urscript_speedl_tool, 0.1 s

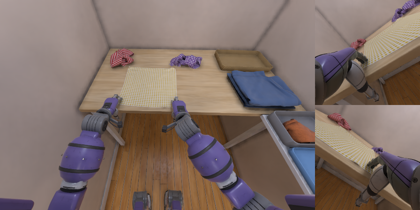R 92 525 333, 0 93 36, -1 -36 93, 96, tips 15 -11 123, 24 105 125, 6 106 125, -10 40 66. L -218 525 352, -1 93 36, 0 36 -93, 96, tips 15 11 123, 23 -105 124, 6 -106 125, -10 -40 66. Base. Head 0 54. Camera 1318, 0 81 58, 100 0 0

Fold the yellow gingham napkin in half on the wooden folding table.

speedl(in_tool([0.001, -0.025, -0.007, 0.00, 0.00, 0.00]), a=5) # right
rq_move(0) # right
set_thumb([0.000, 0.000, 0.000]) # right
set_index([0.000, 0.000, 0.000]) # right
set_middle([0.000, 0.000, 0.000]) # right
set_ring([0.000, 0.000, 0.000]) # right
speedl(in_tool([0.000, 0.033, -0.014, 0.00, 0.00, 0.00]), a=5) # left
rq_move(1) # left
set_thumb([0.000, 0.000, 0.000]) # left
set_index([0.000, 0.000, 0.000]) # left
set_middle([0.000, 0.000, 0.000]) # left
set_ring([0.000, 0.000, 0.000]) # left
set_base([0.000, 0.000, 0.00])
set_head([0.00, 0.00])
